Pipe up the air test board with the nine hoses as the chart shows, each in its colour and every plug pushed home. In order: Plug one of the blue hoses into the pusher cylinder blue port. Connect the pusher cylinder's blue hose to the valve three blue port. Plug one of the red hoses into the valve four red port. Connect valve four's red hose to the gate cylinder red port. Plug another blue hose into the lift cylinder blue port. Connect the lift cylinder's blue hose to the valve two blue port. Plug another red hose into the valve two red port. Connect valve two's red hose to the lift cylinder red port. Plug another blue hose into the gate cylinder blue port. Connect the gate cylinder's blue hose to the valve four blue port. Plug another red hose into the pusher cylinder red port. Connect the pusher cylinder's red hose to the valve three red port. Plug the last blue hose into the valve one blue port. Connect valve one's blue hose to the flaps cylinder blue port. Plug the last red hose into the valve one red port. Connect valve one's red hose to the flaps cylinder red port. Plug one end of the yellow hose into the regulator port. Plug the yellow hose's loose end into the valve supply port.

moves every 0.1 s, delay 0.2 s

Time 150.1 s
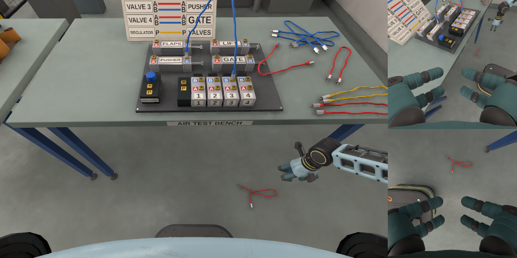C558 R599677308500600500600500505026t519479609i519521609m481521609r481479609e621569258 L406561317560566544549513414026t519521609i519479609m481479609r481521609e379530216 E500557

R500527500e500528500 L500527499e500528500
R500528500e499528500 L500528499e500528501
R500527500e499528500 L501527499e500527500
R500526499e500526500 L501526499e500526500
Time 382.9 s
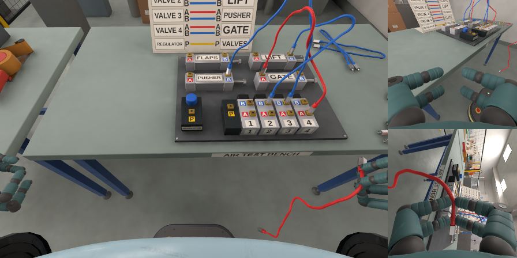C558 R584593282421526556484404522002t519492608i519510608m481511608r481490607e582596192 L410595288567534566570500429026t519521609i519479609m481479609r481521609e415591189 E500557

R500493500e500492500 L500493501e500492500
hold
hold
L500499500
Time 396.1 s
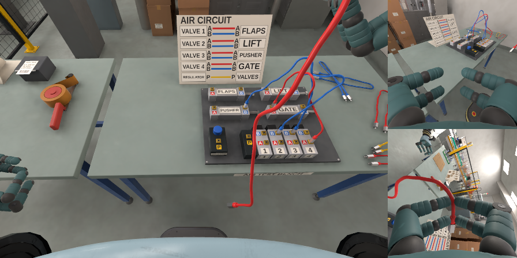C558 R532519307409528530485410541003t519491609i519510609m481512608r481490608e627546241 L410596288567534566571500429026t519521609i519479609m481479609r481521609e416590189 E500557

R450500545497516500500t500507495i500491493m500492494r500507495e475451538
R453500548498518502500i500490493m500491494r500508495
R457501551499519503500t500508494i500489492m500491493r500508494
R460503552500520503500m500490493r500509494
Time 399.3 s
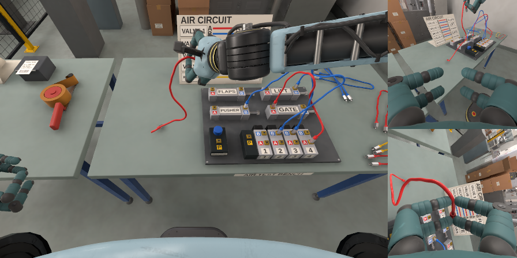C558 R502576353462559571521430569003t519492610i519511609m481508607r481493607e593524291 L410596288567534566570500429026t519521609i519479609m481479609r481521609e416590189 E500557

R505523470479496495500
R504522468479496495500
R504520466479496495500e501503501
R505518465479496495500e502506502
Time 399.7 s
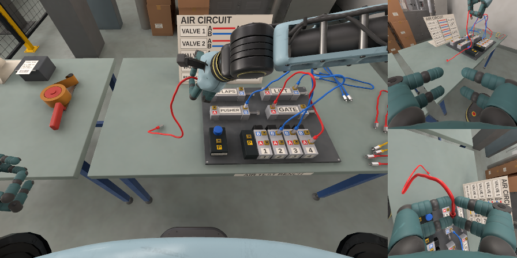C558 R503586343463576552514449585003t519492610i519511609m481508607r481493607e593522290 L410596288567534566570500429026t519521609i519479609m481479609r481521609e416590189 E500557

R506515466480496496500
R504510475486497497500
Rt500505497m500499500r500501500
R501501495497499499500i500493496m500498499r500502499
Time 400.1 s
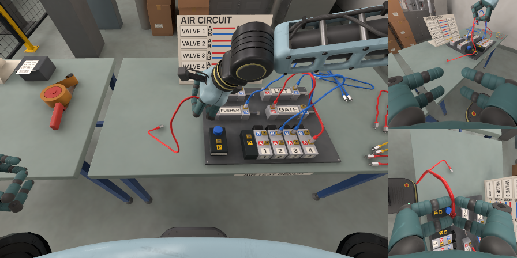C558 R505592332465588531508469595003t519492610i519511609m481508607r481493607e594523290 L410596288567534566570500429026t519521609i519479609m481479609r481521609e416590189 E500557

Rt500506496i500493495
Ri500492495m500497499r500503499
Ri500491494m500497498r500503498
Rt500507495i500490494m500496498
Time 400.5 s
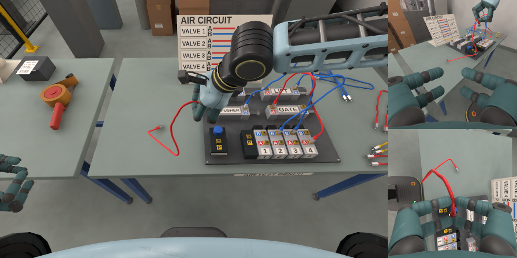C558 R505593330465590527506473596003t519492610i519511610m481507606r481494607e594524291 L410596288567534566570500429026t519521609i519479609m481479609r481521609e416590189 E500557

Ri500490493m500496497r500504497
Ri500489493 B502505500
Rt500508494i500489492m500495496r500505496 B508516500
Ri500488491 B514528500
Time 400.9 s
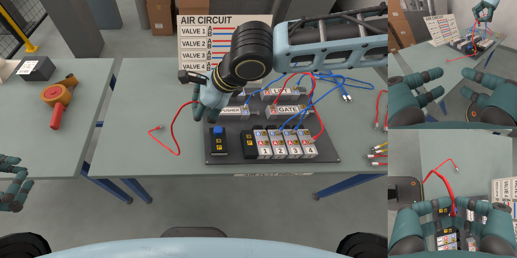C558 R505593330465590527506474596003t519492610i519511609m481506606r481494606e593524291 L410596288567534566570500429026t519521609i519479609m481479609r481521609e416590189 E500557

Rt500509493m500494496r500506496 B516533500
Ri500487491 B514529500
Ri500486490m500493495r500506495 B508517500
Rt500510492r500507495
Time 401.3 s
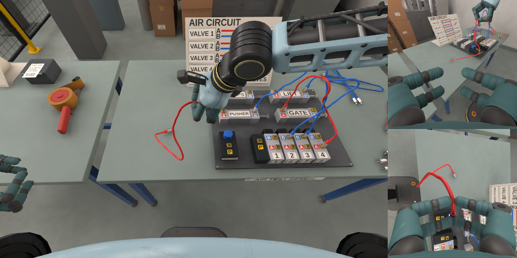C558 R504593330465590527506474596003t519492610i519511609m481506606r481495606e595524290 L410597288567534566571500429026t519521609i519479609m481479609r481521609e418590188 E500557

Ri500485489r500507494
Rt500511491i500485488m500492494r500508494
hold
hold
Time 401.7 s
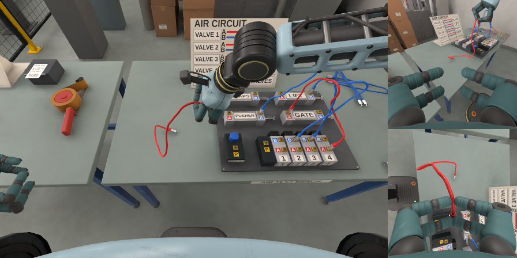C558 R505593329465590527506473596002t519492610i519510609m481506606r481495606e594524291 L411596287567534566570500429026t519521609i519479609m481479609r481521609e416590189 E500557

hold
hold
hold
hold
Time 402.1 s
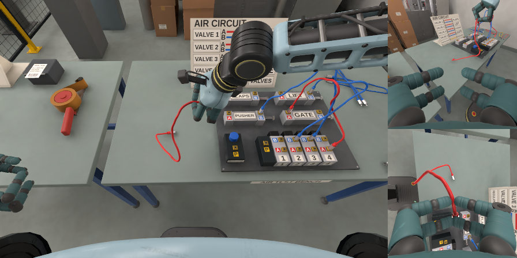C558 R505593330466590527506474596002t519492610i519510609m481506606r481495606e594524290 L410597288567534566570500429026t519521609i519479609m481479609r481521609e417590188 E500557

hold
R499502500 L500502500
R499506500e500506500 L499506500e500506500
R500511499e500512500 L500512499e500512500
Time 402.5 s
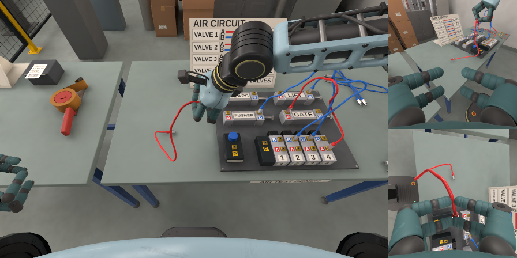C558 R504593330465590527506473596002t519492610i519510609m481506606r481495606e593524291 L410596288567534566571500429026t519521609i519479609m481479609r481521609e416590189 E500557

R502517498e501519499 L501517499e499519500
R502522498e500523500 L501522499e500523500
R501527499e500526501 L501527499e501525500
R500529499e499526501 L501529499e502526500
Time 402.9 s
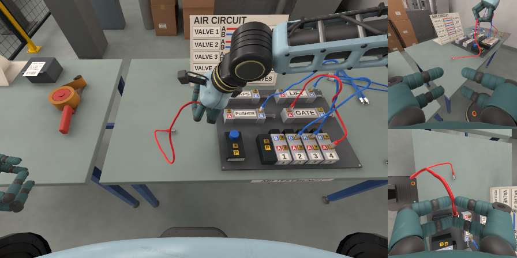C558 R505593330465590527506474596002t519492610i519510609m481506606r481495606e593523291 L410597288567534566570500429026t519521609i519479609m481479609r481521609e416589189 E500557

R500529499e499526501 L501529499e501526500
R501527499e500526500 L500527498e500526500
R501525499e500526500 L500525498e500526500
R501525499e500526500 L501525498e500526500
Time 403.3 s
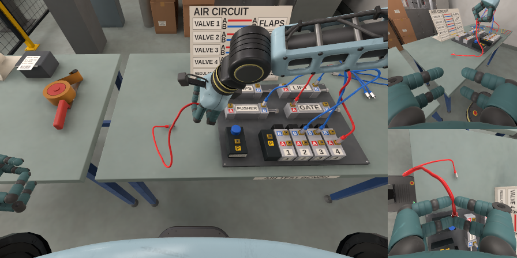C558 R504595330465590527506474596002t519492610i519510609m481506606r481495606e593523291 L410598288567534566570500429026t519521609i519479609m481479609r481521609e416589189 E500557

R501526499e500526500 L501526499e500526500
R501525499e500526500 L501525499e500526500
R501524499e501526500 L501524499e499526500
R501524498e500526500 L501524499e499526500
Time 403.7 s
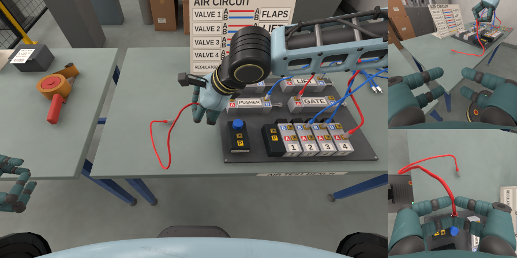C558 R505595330465590527506474596002t519492610i519510609m481506606r481495606e593523291 L410598288567534566570500429026t519521609i519479609m481479609r481521609e416589189 E500557

R501526498e500527500 L501526499e500526500
R501525499e500526500 L500525499e500526500
R501526499e500526500 L500526499e500526500
R501524499e500526500 L501524499e500526500
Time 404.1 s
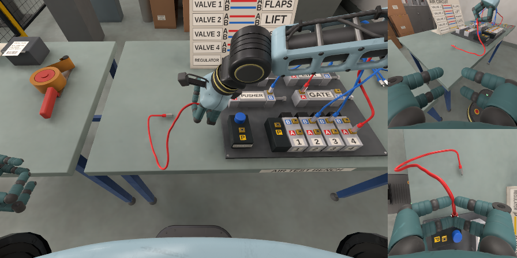C558 R505595330465590527506473596002t519492610i519510609m481506606r481495606e593523291 L410598288567534566570500429026t519521609i519479609m481479609r481521609e416589189 E500557

R500525499e500526500 L501525499e500526500
R500525499e500526500 L501525499e500526500
R501527499e499526500 L500526499e500526500
R501525499e500526500 L500525499e500526500
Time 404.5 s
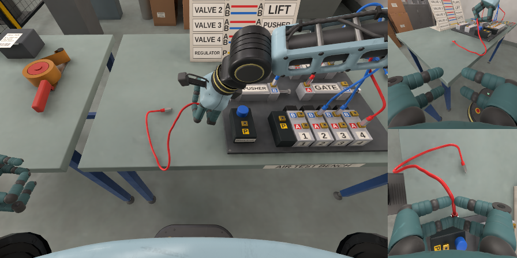C558 R505595330465590527506474596002t519492610i519510609m481506606r481495606e593523291 L410598288567534566570500429026t519521609i519479609m481479609r481521609e416589189 E500557

R501525499e500525500 L501525499e500526500
R501525499e500526500 L501525499e500526500
R501525499e500526500 L501525499e500526500
R500524499e500526500 L501524499e500525500
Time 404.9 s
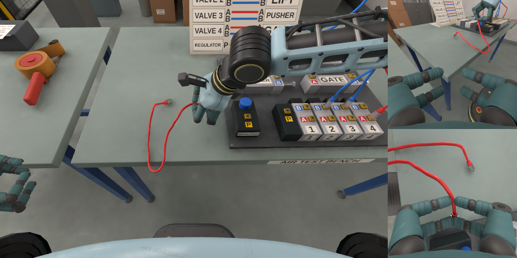C558 R505595330465590527506474596002t519492610i519510609m481506606r481495606e593523291 L410598288567534566570500429026t519521609i519479609m481479609r481521609e416589189 E500557

R500522499e500525500 L501522499e499524500
R500518499e501523499 L500518499e498524500
R501513499e501518498 L500513499e498518500
R501507499
